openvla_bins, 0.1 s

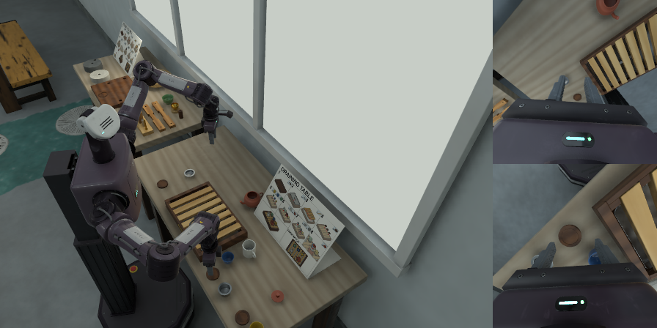R -144 417 1558, 0 72 69, 5 -69 72, 77. L -159 -120 1767, 1 73 69, -14 68 -72, 37. Base. Camera 1440, -1 -73 -69

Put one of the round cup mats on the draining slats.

128 133 129 128 129 129 178 128 128 128 128 128 128 86 128 128 128
